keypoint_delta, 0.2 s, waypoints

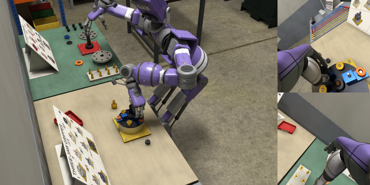R -267 880 1647, 0 100 0, -90 0 -43, 96, tips 15 -12 123, 21 106 124, 4 106 125, -13 107 122. L -38 1092 1152, 0 100 0, -47 0 88, 17, tips 14 -31 124, 23 -64 125, 4 -62 125, -11 -43 56. Base. Camera 1211, -1 64 77, 100 2 0

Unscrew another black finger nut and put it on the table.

R500500500 L501498499507500490492500511t500498499i500501500m501501500r500500500 B500500500
